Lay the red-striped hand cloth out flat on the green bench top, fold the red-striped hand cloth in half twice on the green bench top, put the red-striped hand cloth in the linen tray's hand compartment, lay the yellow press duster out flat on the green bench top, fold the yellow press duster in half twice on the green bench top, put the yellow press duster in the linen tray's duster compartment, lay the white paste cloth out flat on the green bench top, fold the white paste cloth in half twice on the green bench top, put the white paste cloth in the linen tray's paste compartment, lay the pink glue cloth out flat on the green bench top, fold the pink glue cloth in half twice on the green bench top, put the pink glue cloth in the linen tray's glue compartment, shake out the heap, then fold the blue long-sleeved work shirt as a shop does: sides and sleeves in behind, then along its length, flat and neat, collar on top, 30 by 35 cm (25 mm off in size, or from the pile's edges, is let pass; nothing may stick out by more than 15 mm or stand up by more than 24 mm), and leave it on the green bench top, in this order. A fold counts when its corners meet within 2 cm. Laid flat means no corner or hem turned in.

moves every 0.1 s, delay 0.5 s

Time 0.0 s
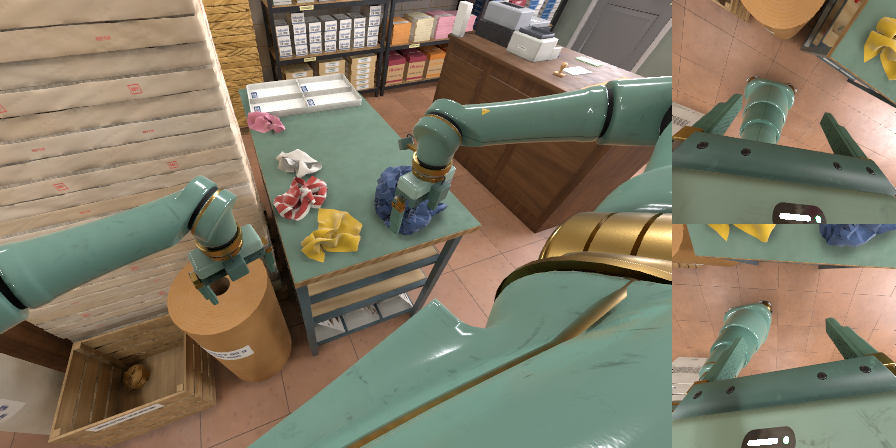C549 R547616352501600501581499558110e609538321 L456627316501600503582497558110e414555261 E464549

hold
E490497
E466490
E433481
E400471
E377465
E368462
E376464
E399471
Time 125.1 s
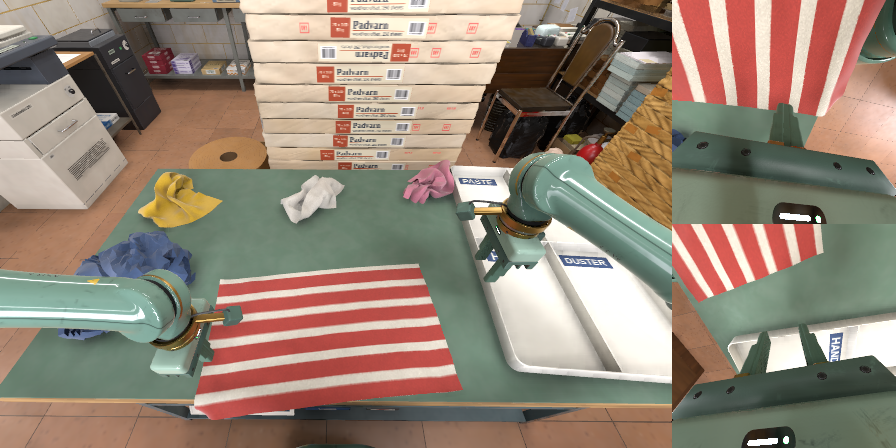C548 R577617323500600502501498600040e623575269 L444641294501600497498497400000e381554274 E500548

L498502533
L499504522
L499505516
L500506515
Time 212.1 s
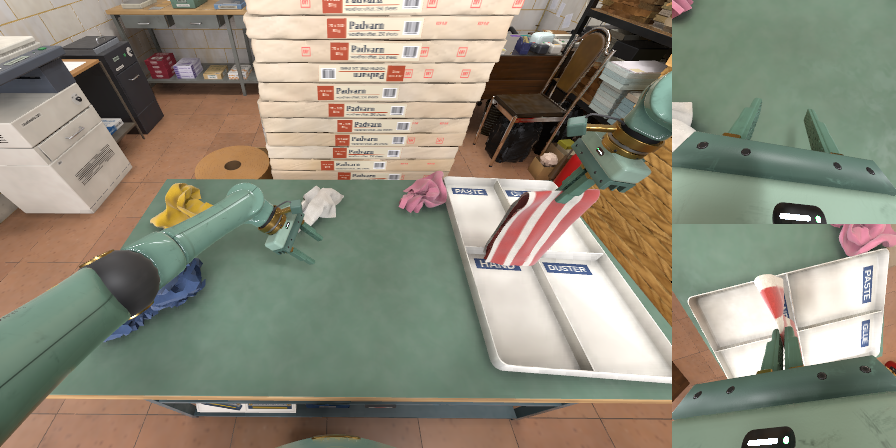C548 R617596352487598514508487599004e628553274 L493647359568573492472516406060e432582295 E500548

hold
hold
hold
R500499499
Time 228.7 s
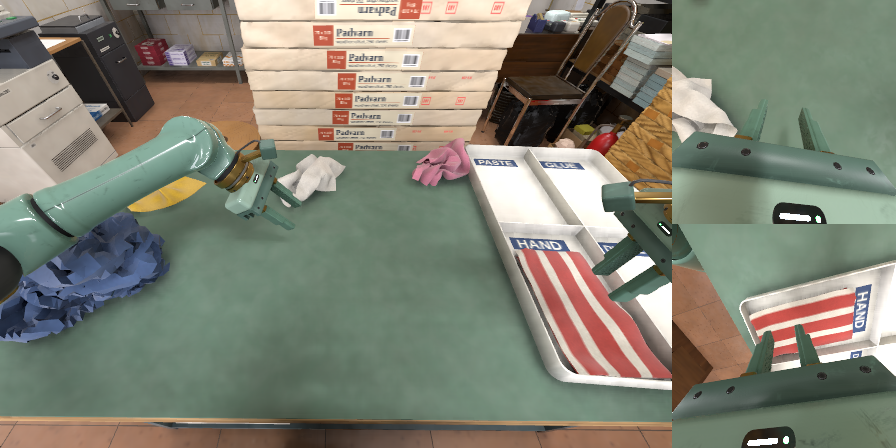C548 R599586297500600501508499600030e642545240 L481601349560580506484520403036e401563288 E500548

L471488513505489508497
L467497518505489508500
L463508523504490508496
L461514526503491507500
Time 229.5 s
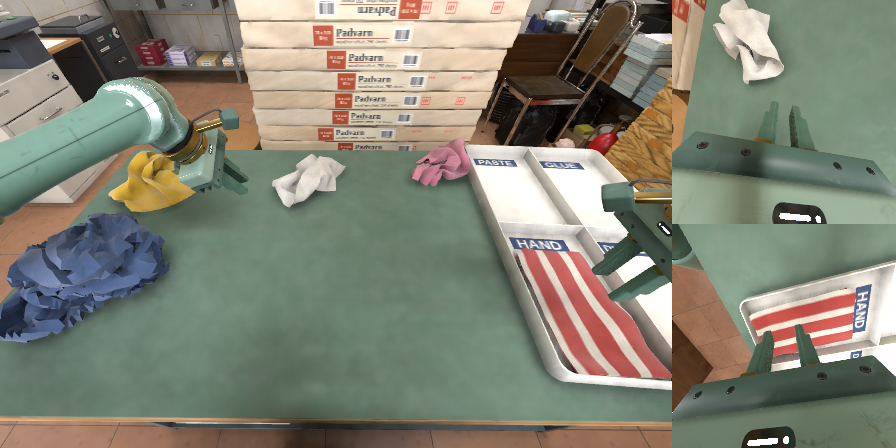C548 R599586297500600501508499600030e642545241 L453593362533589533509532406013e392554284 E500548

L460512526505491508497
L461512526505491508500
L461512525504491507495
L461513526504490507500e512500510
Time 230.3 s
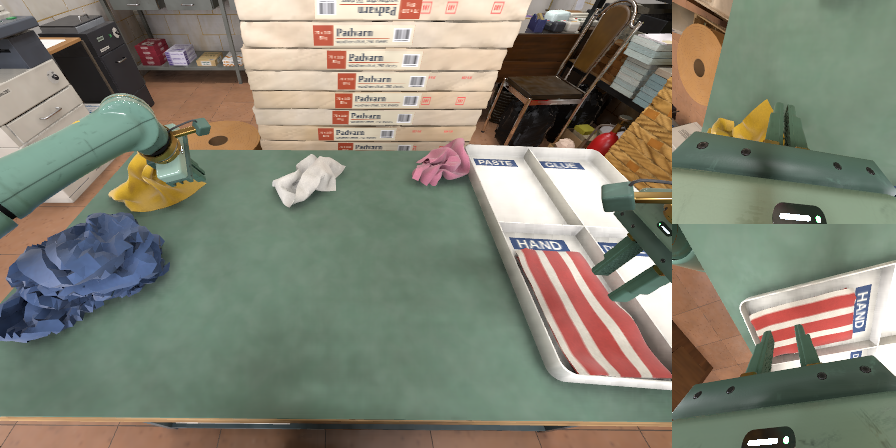C548 R599586297500600501508499600030e642545240 L422604383505588547525544414000e395557286 E500548

hold
hold
hold
hold
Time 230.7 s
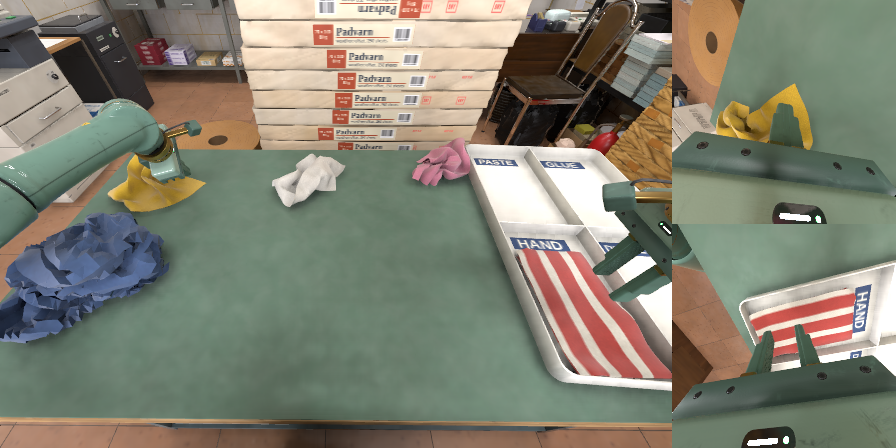C548 R599586297500600501508499600030e642544240 L409608391493586550530549418000e401557290 E500548

L498507504
L496516508
L496520511
L497518511
L499515506
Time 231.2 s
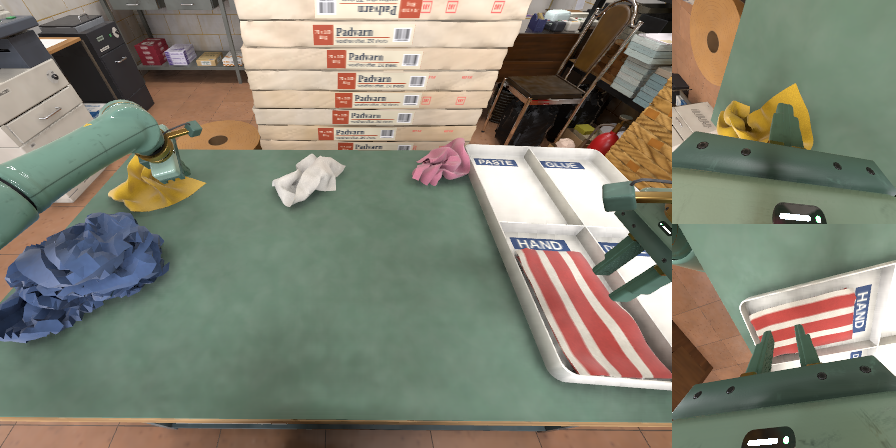C548 R599586297500600501508499600030e642544240 L409608391493586550530550419000e401557290 E500548

L500512501
L500510499
L500509499
L500506499
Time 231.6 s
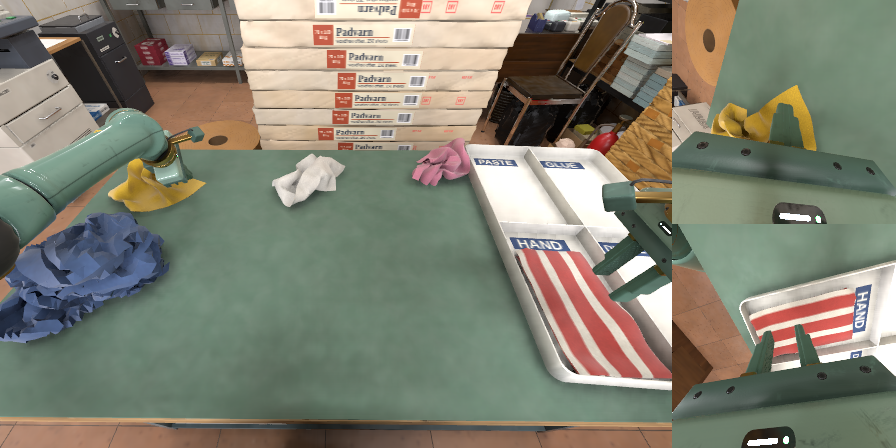C548 R599586297500600501508499600030e642544240 L408613394493586550530550419000e406559293 E500548

L500503499
hold
hold
L509503497499502501500
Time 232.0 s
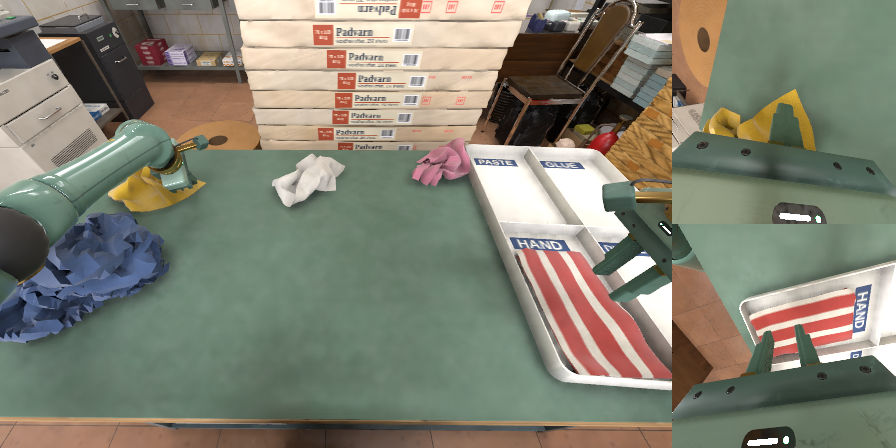C548 R599586297500600501508499600030e642544240 L408620396493586550530550419000e410562294 E500548

L519503495497504502500
L524503494497505502500
L525503494497506502500
L524503494496506502500
L524503495496505502500
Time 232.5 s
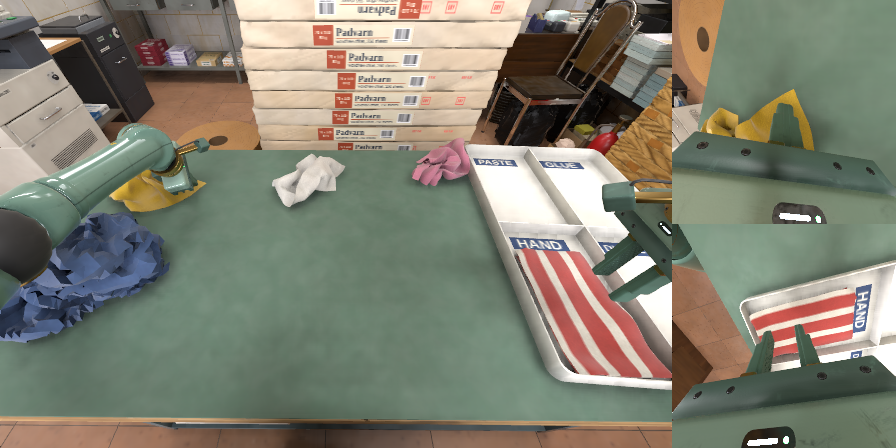C548 R599586297500600501508499600030e642545241 L408620396493586551530550419000e409562294 E500548

L524503495496505502500
L523503494496506502500
L523503490496507502500
L523503485496508502500
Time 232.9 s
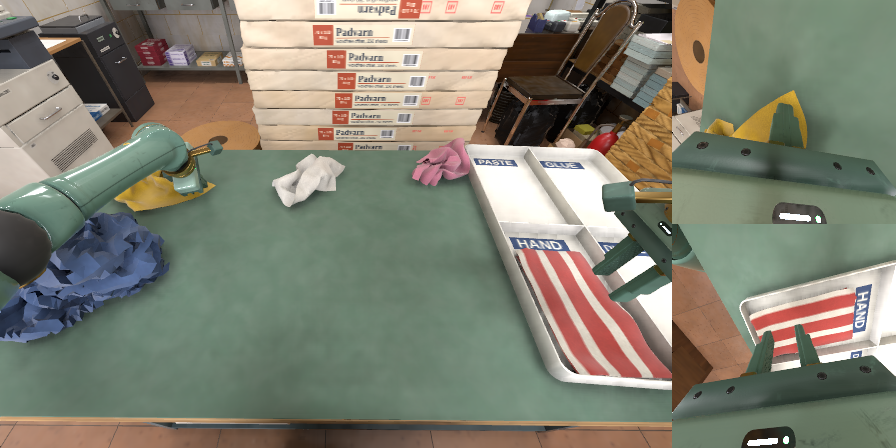C548 R599586297500600501508499600030e642545241 L417620394493587548521548415000e410562294 E500548

L522503483496509501500e494498497
L521503483495509501500
L521503483495509502500
L522504483495510502500
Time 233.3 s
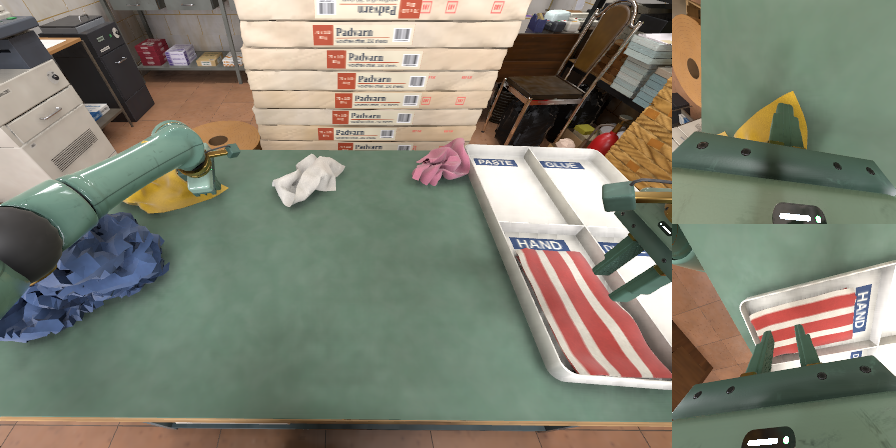C548 R599586297500600501508499600030e642545241 L426620392494589545514545412000e412562295 E500548

L522504483495510502500
L522504483495509502500
L522504483495509502500
L523504483495509502500
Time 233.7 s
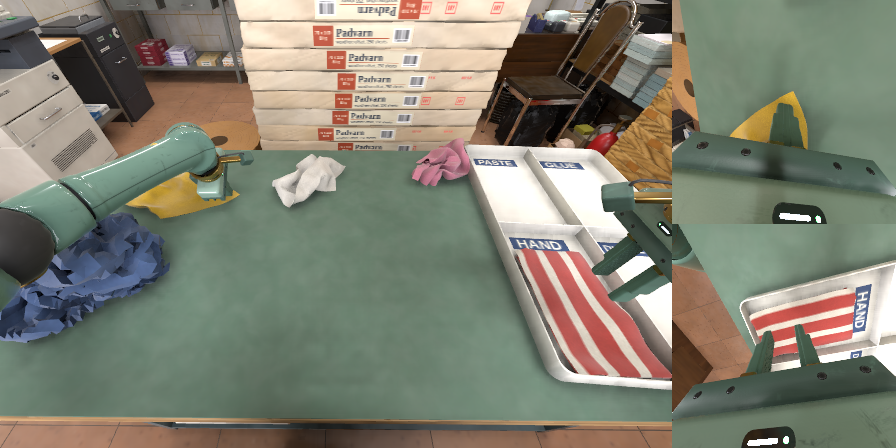C548 R599587298500600501508499600030e642545241 L435621386497591541502541409000e410562295 E500548

L521504483495508501500
L520504482495508501500
L520504482496507501500
L521504482496507501500
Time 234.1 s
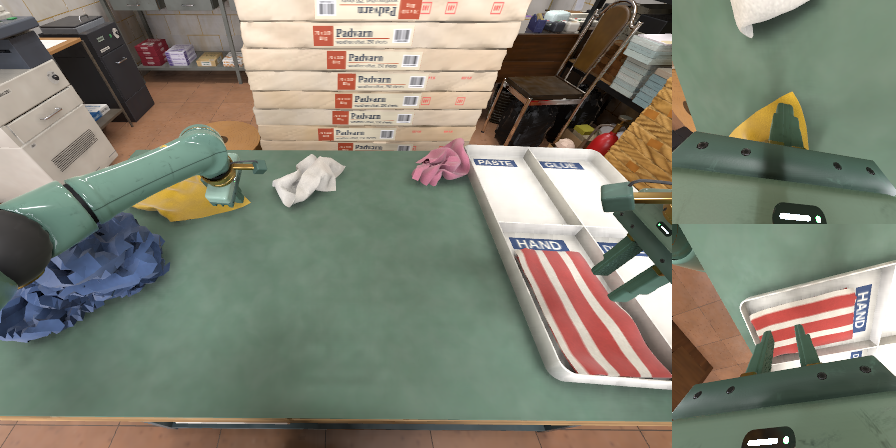C548 R599587298500600501508499600030e642545241 L444621380499593536489536407000e410562294 E500548

L520504482496507501500
L520505482497507502500
L519504481497507502500
L519504481496507501500
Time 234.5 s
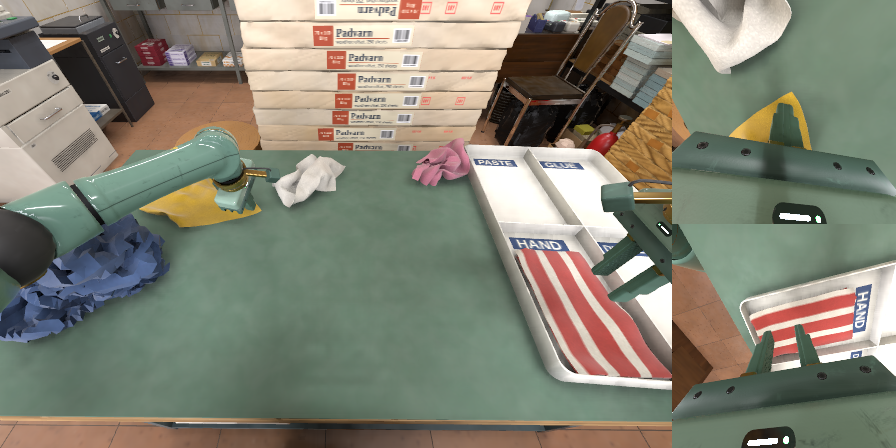C548 R599587297500600501508499600030e642545241 L454621372501595530476529408000e411562295 E500548

L519504481496507501500
L519504481496507501500
L519504481496507501500
L519504481497507501500
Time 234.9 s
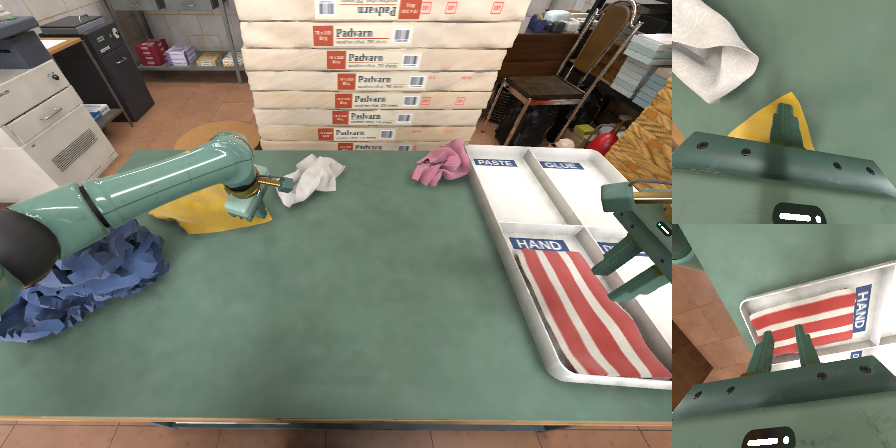C548 R599587298500600501508499600030e642545241 L463621365501596527466526409000e412563295 E500548

L519504481497507501500
L518504481496506502500
L519505480497505501500
L520505479498505501500
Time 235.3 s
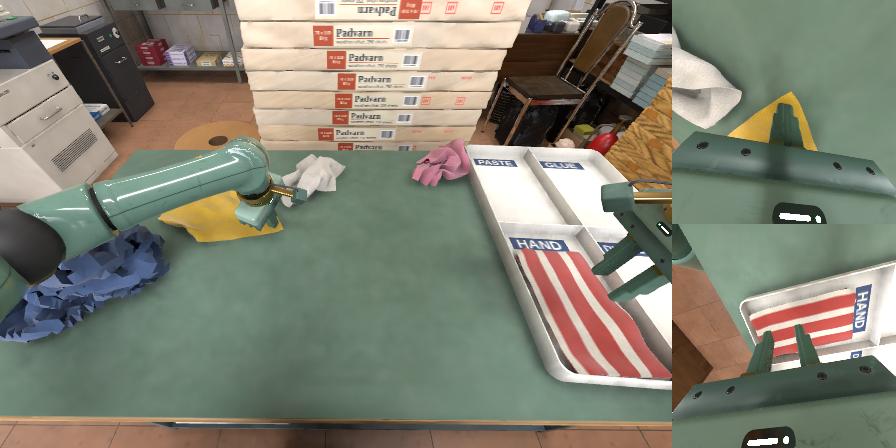C548 R599587297500600501508499600030e642545241 L469622358502597523458522412000e413563296 E500548

L520505479498504501500
L520504479497504500500
L520504478497504500500
L519503478498504500500
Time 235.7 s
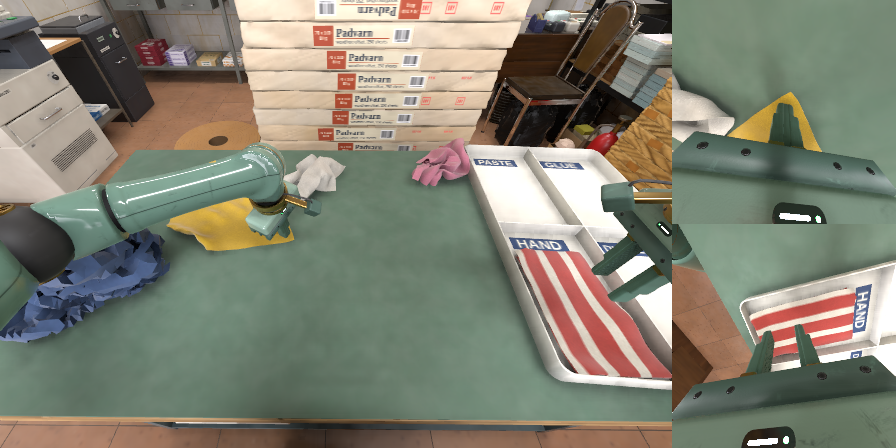C548 R599587297500600501508499600030e642545241 L477622351502598519450517415000e416563297 E500548

L519503478498504501500
L519503479498504501500
L520503479498504500500
L520503478498504500500
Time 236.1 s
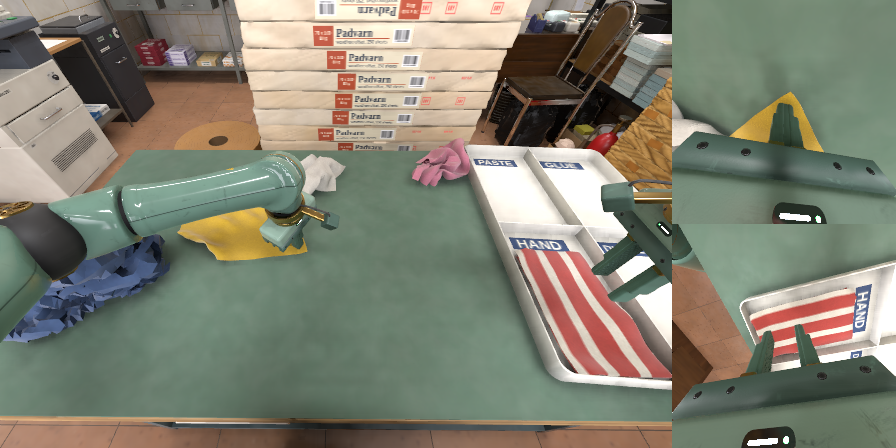C548 R599587297500600501508499600030e642545241 L486622342503599516444515419000e419563298 E500548

L520503478497504501500
L520503478497504501500
L521503479498504500500
L521503480499503500500
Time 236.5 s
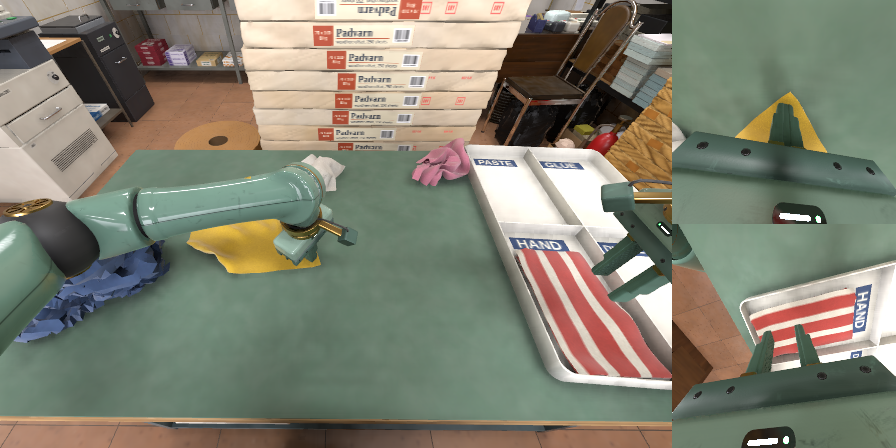C548 R599587297500600501508499600030e642545241 L494622334503599514440513421000e423563299 E500548

L522502479499503500500
L522502479499503500500
L522502479499502500500
L523502479499502500500
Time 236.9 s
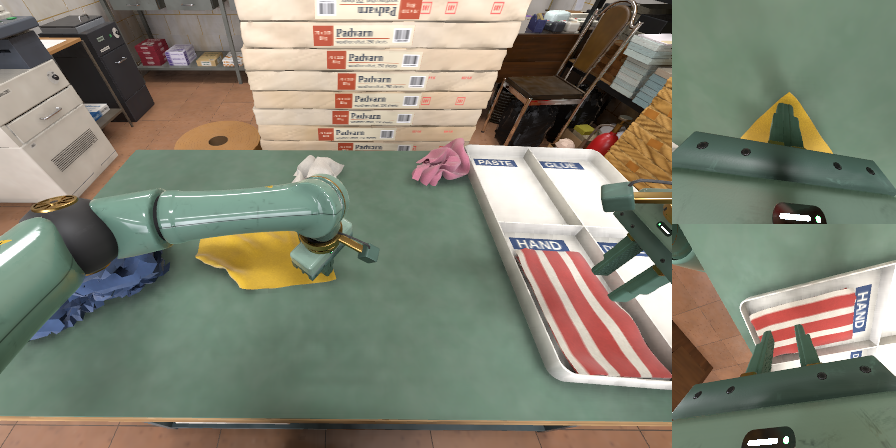C548 R599587297500600501508499600030e642545241 L502622326503599511435510425000e429563301 E500548

L522502480498503500500
L521502480
L521503480499502500500
L520503481499502500500
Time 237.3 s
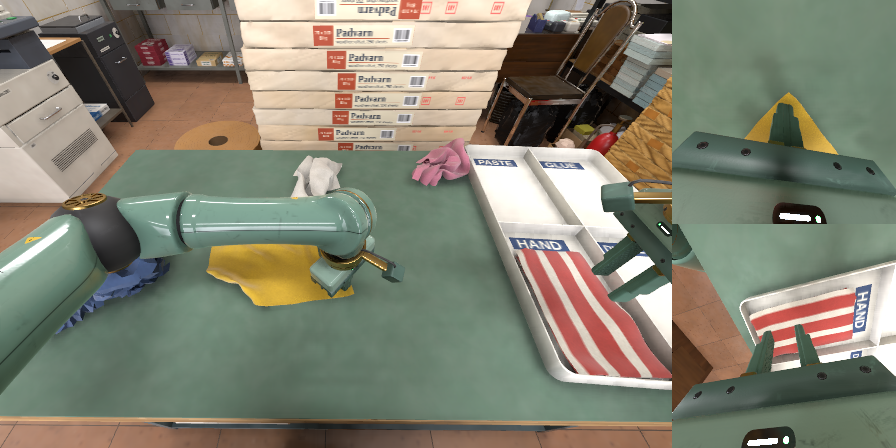C548 R599587297500600501508499600030e642545241 L511622318503599510432509427000e436564302 E500548

L513503487499502500500
hold
hold
hold
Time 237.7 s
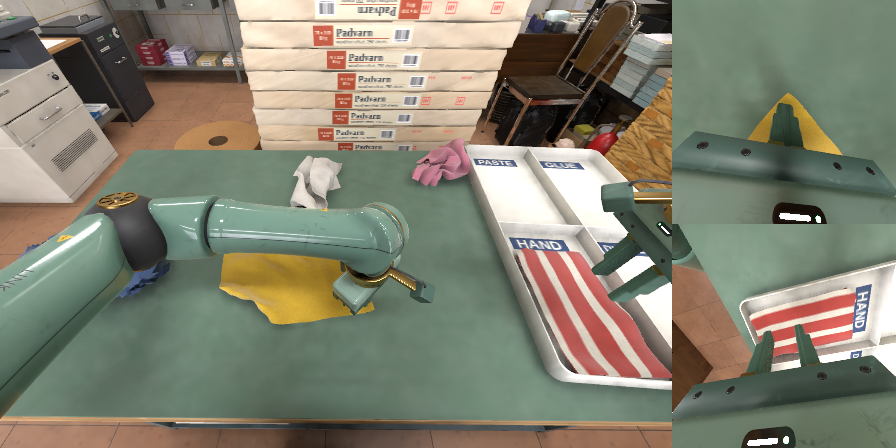C548 R599587297500600501508499600030e642545241 L520622309503600508430508429000e444563302 E500548

L487488497496495499500
L474473495491491498500
L468464495489489498500
R498500499500500500496 L468465495490488498500
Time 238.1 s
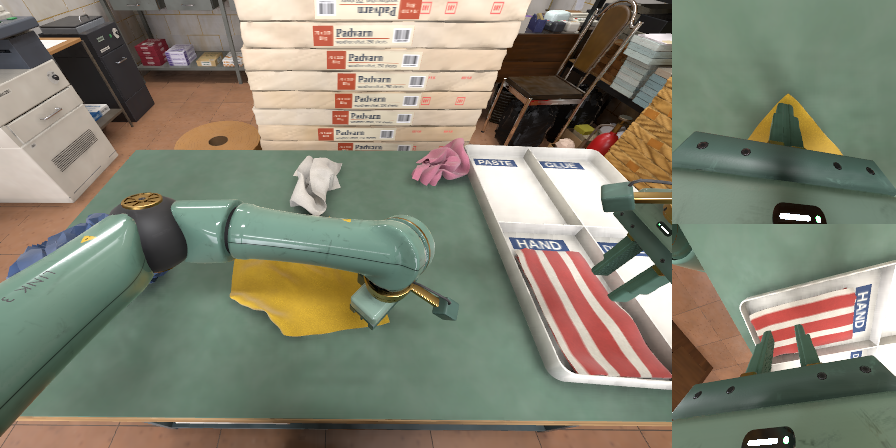C548 R599587297500600501508499600030e642545241 L526622304503600507428507431000e450564302 E500548

R491502500 L466475496494489499500
R483503500500499499492 L461486497497489501500
R477504500 L457492498499489502500
R476504500500499500489 L456494498500490502500
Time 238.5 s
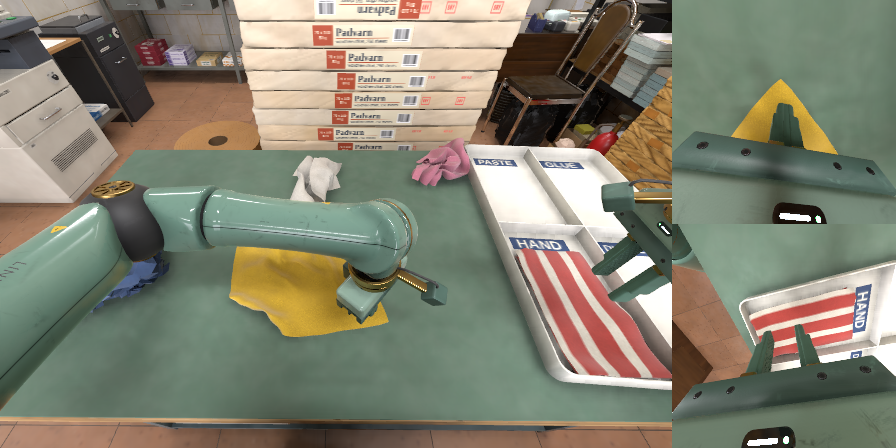C548 R599586297499600501508499600030e642545240 L517613303506600497436502423000e440558304 E500548

R476504499 L458495498500490502500
R477504499500498500490 L459496498500490502500
R478505500 L459495498500490502500
R478505501500499500496 L458494497500489502500e464494481
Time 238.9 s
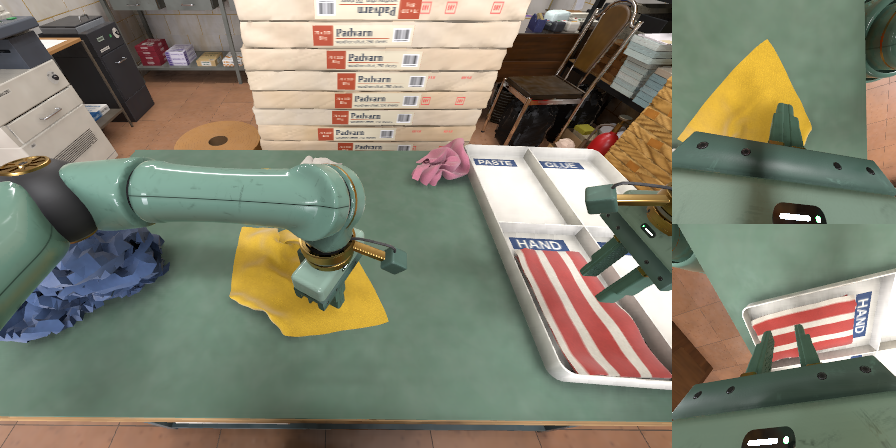C548 R594588297500600501507499600030e641547243 L504606302507599493448498415000e428552303 E500548

R478505500 L459494497500489503500
R477505499500499501500 L459494498500490503500
R477505500 L459494499500490502500
R478505499500499500496 L459493498500490502500
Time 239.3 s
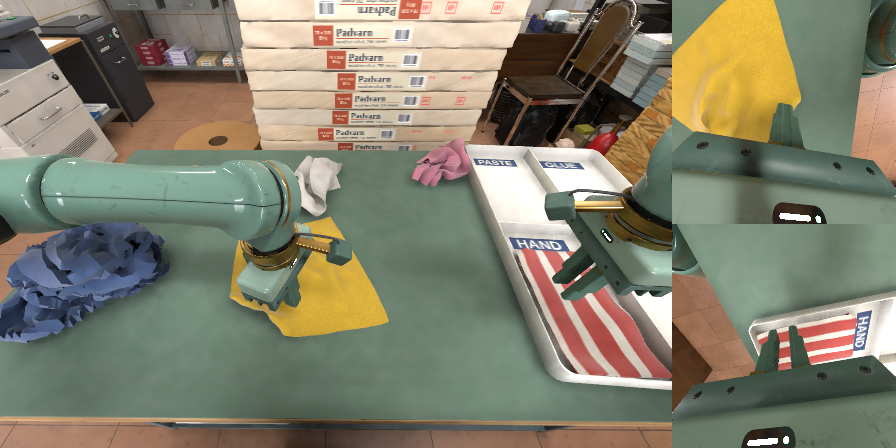C548 R584590297500600501505499600015e638552251 L486604302506600495461498408000e412548298 E500548

R478504499500498500500 L458494498500490502500
R478504499500498500495 L458494498501489502500
R478504500 L458494497501489502500
R479504500 L461493497500491502500
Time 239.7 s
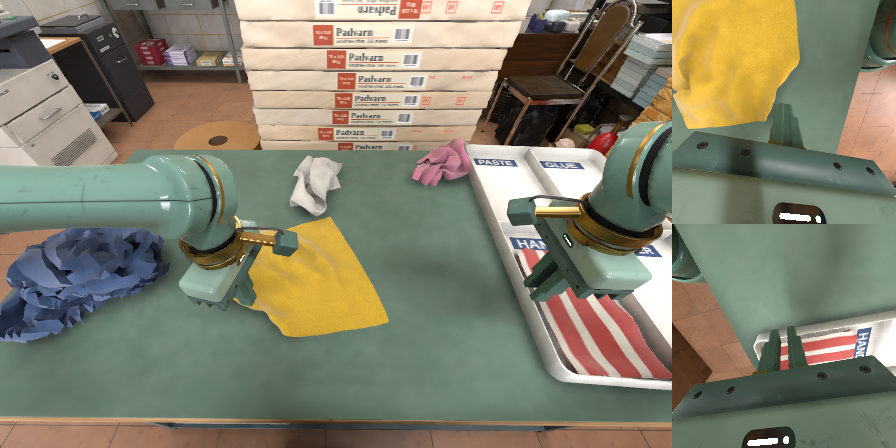C548 R575592298500600501504499600011e635556259 L469602301504600496475497403000e396545289 E500548

R486502500 L475495498500494501500
L491498500500498501500
R500500500
hold
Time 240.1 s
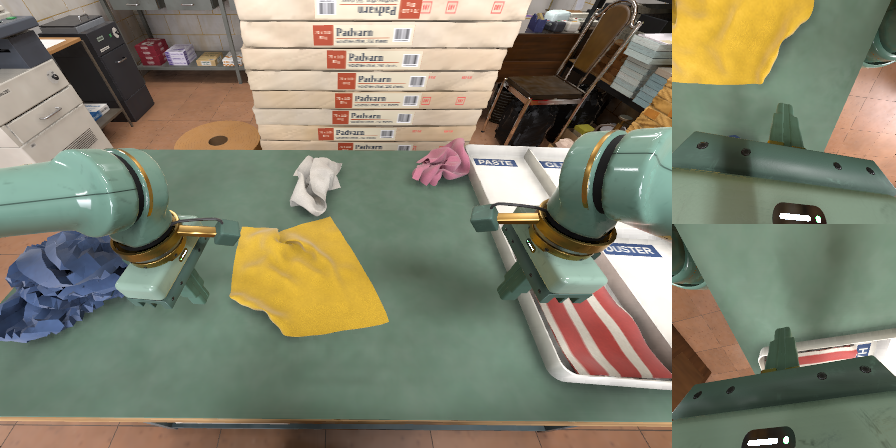C548 R565594297500600501502499600000e630559267 L451599300503600497491498400000e383542276 E500548

R500500500500499500500
hold
hold
hold
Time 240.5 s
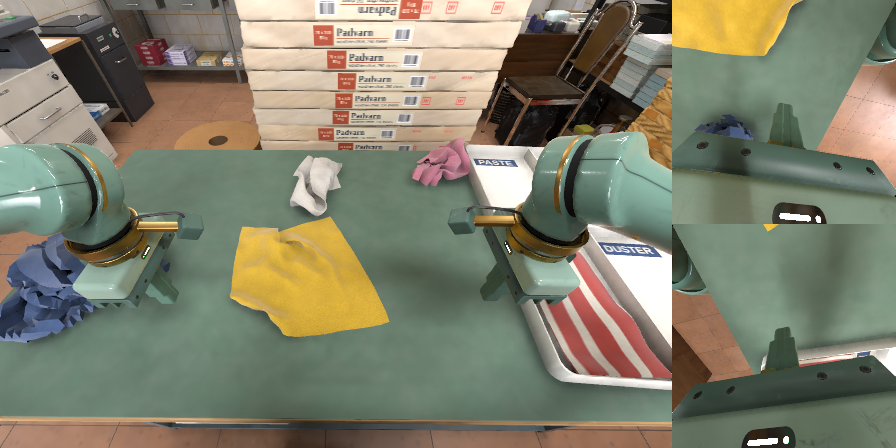C548 R561595298500600501502499600000e626560273 L442598300502600498498498400000e376541266 E500548

Re498503496 Le501498499
R500500499e498502494 L500501500e501496498
R500501499e498500493 Le502494498
Re498499493 L500501499e502494498
Re497497491 Le502492497
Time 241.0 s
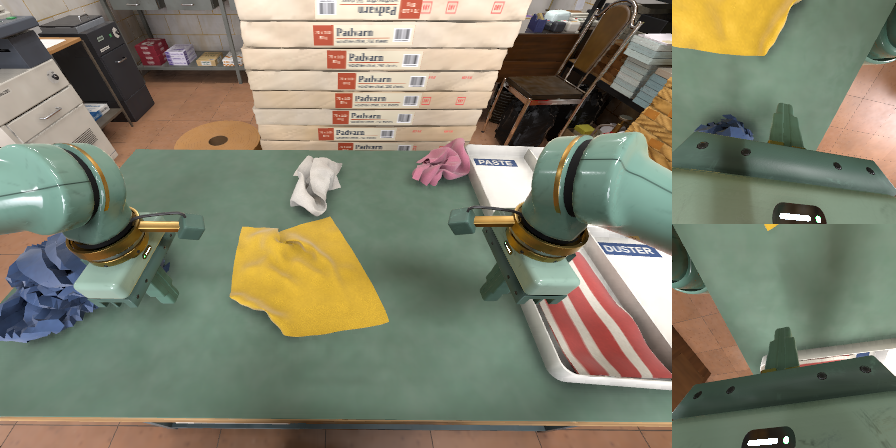C548 R561595298500600501501499600000e626560272 L442598300502600497498498400000e376541267 E500548

Re497496490 Le502490497
Re496496489 Le502489497
Re496496488 Le503489497
Re495495487 Le503489497
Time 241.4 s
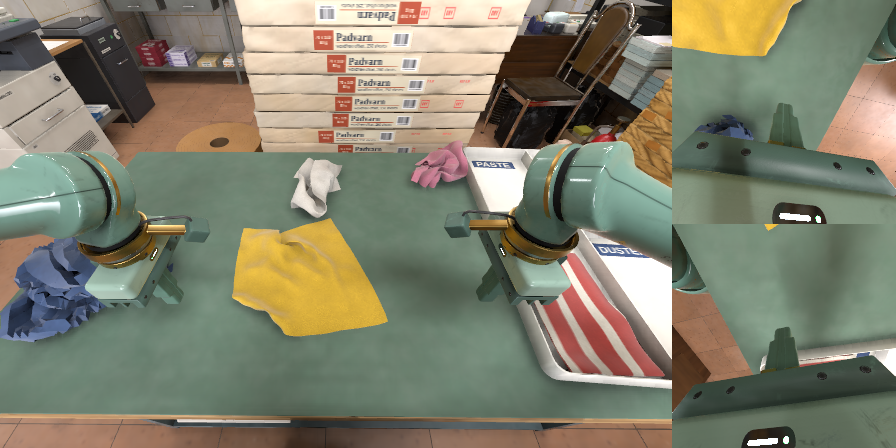C548 R561599299500600501501499600000e625565272 L442602302501600497498497400000e377543268 E500548

Re495495487 Le503488497
Re495494488 Le503488497
Re495494488 Le503489497
Re494494488 Le504489497
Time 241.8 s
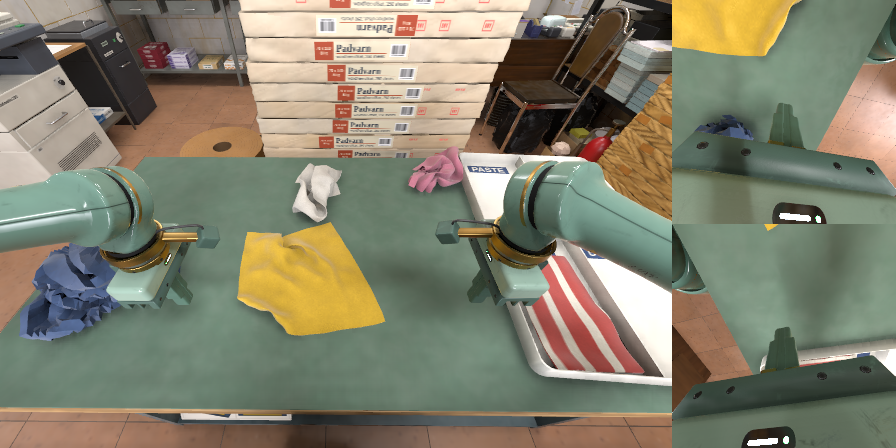C548 R561606302500600501501499600000e624570271 L442609305501600497498497400000e378546270 E500548

Re494493488 Le504488497
R500499499e494492488 Le504488498
Re494493488 L500499499e504488498
Re495493490 Le503490498
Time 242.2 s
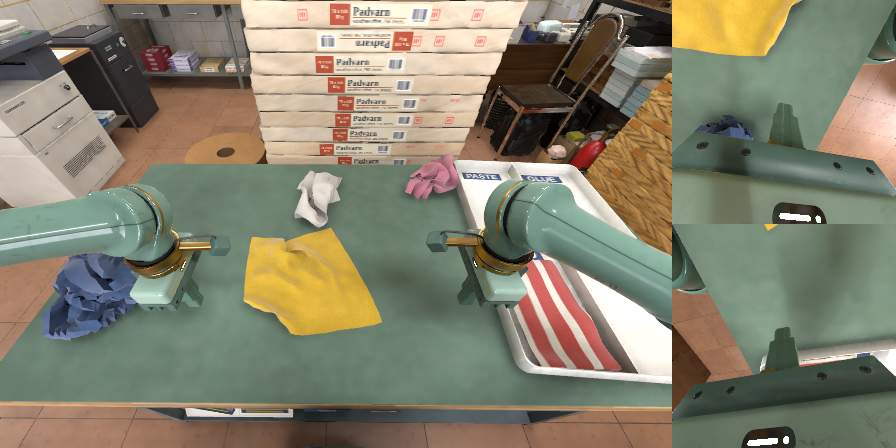C548 R561616306500600501501499600000e621577269 L442619308501600497498497400000e380550272 E500548

R500499500e496494492 Le503492498
Re496495494 L500499500e503493499
Re497495495 Le502494499
L500498500
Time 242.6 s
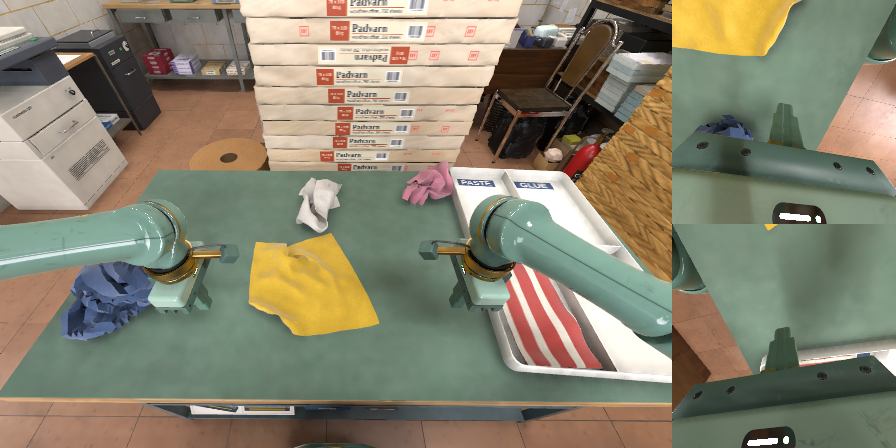C548 R561625309500600501501499600000e618583267 L442629311501600497498497400000e381554274 E500548

Re499498498 Le501497499
hold
hold
hold
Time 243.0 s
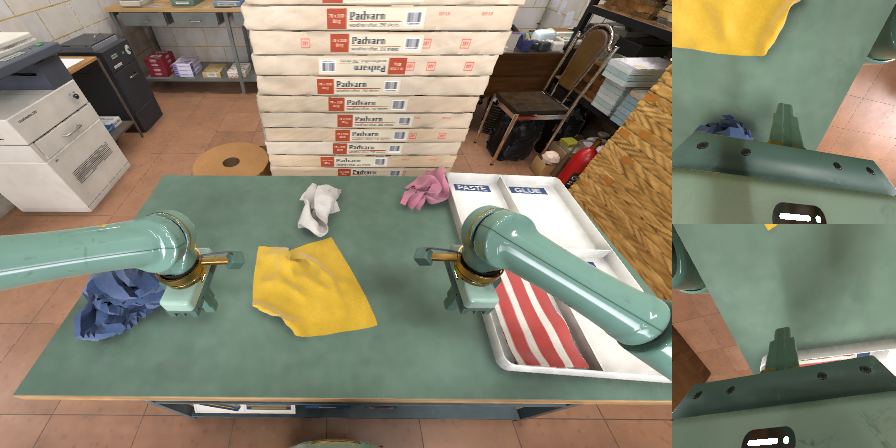C548 R561631311500600501501499600000e617587266 L442634313502600497498497400000e382558275 E500548

hold
R487503512503496500500
R473507525507491500500
R465507531508489500500
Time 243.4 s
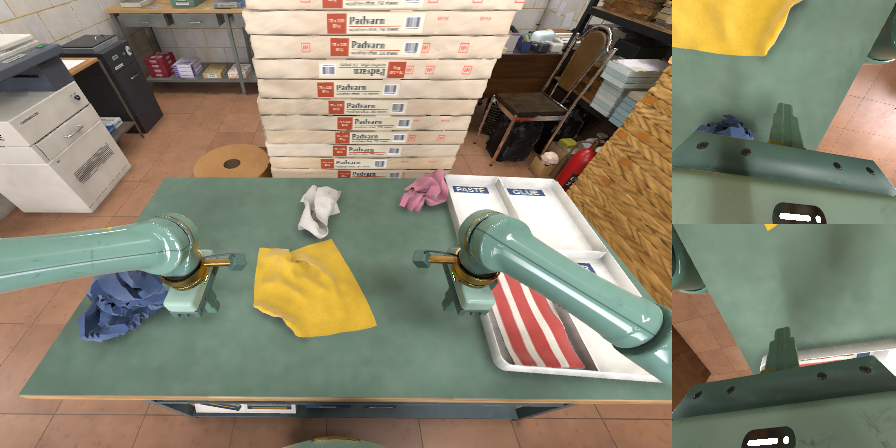C548 R561633311500600501501499600000e616588265 L442636313502600497498498400000e383559276 E500548

R465506531509488500500
R466507531509488500500
R466508531509488500500
R466508530509488500500
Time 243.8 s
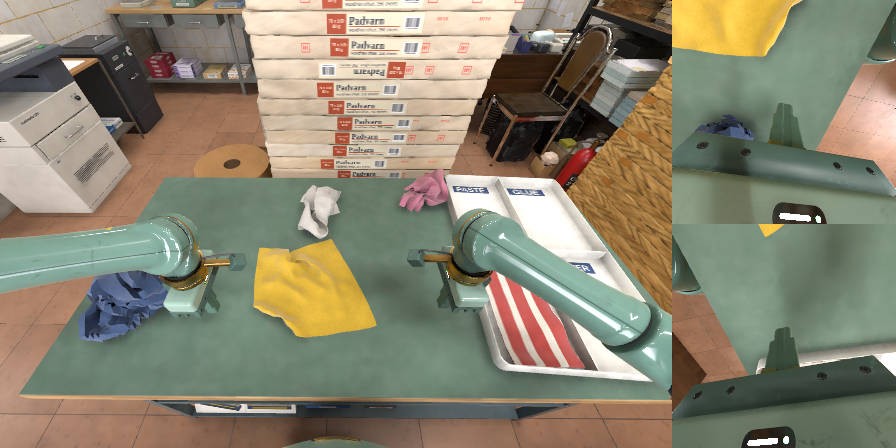C548 R557634315500600504497496600000e614589267 L442636313501600498498498400000e383559276 E500548

R466507530509489500500
R467506530510489500500
R467507529510488500500
R466507530509488500500
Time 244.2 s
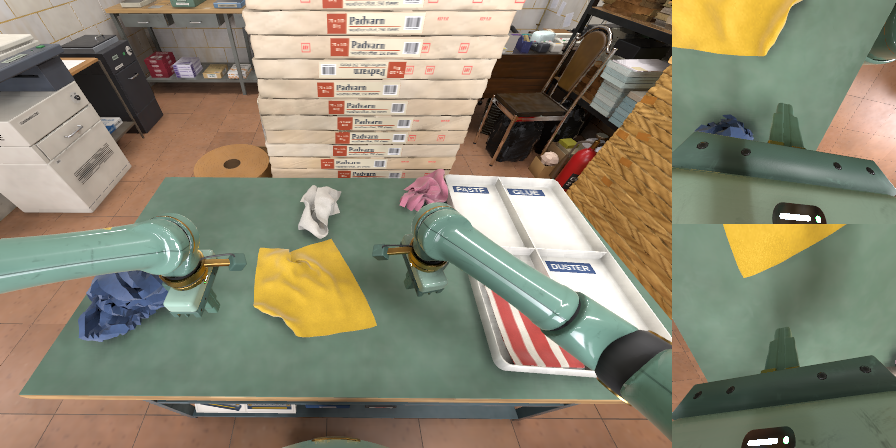C548 R543638328498599515480485597000e600595274 L442636313501600498498498400000e383559276 E500548

R464508531509488500500
R464507532510488500500
R466506531510488500500
R466506530509489500500
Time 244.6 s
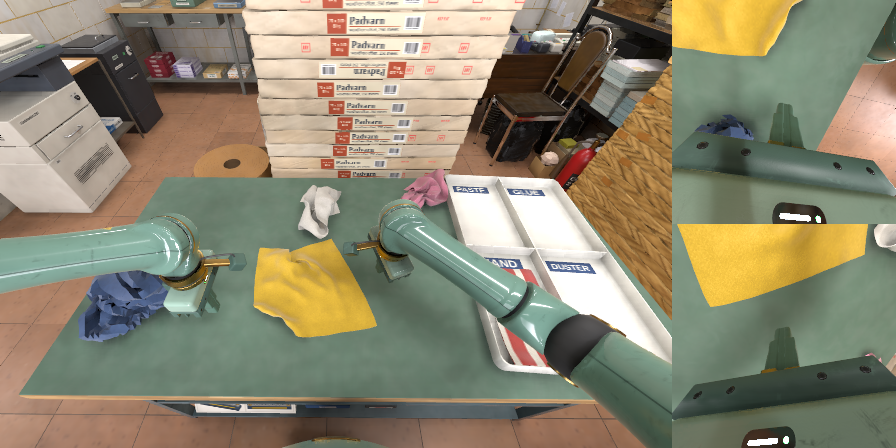C548 R527642342495596528462472588000e585597281 L442636313501600498498498400000e383558276 E500548

R466506530509489500500
R466505531509488500500
R469505528509489500500
R481507517506493501500
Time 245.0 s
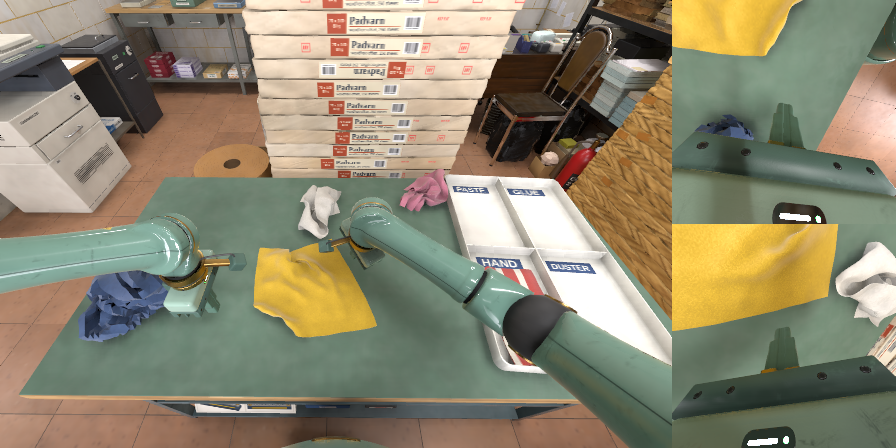C548 R514645353491593537449464578000e575595285 L442636313501600497498498400000e383558275 E500548

R493509506503497501500
R500511501
R500512499
R500512499
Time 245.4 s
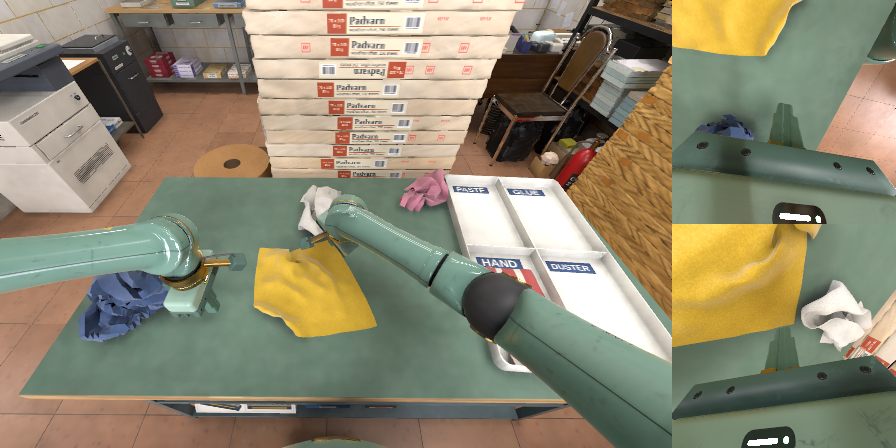C548 R499649368484587546436455562000e557588292 L442636313501600497498498400000e383558275 E500548

R500512500
R500511500
R500510500
R499506499
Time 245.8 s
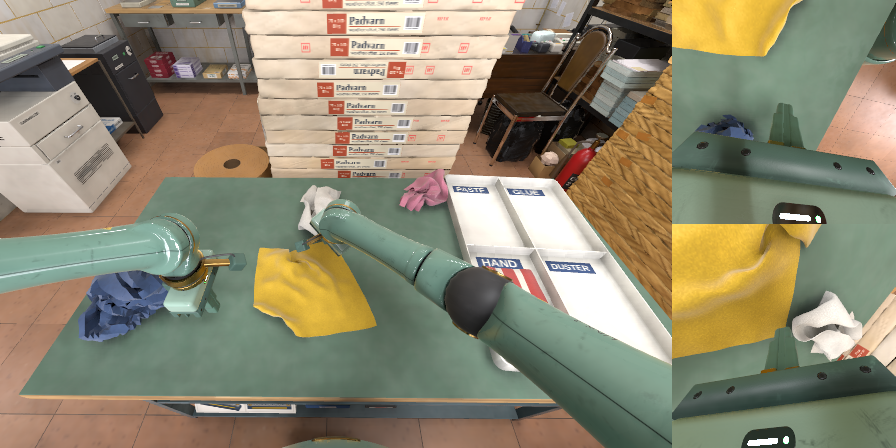C548 R497653369482586548435453560000e554587292 L442636313502600498498498400000e383558276 E500548

hold
hold
hold
R509501502500503501500
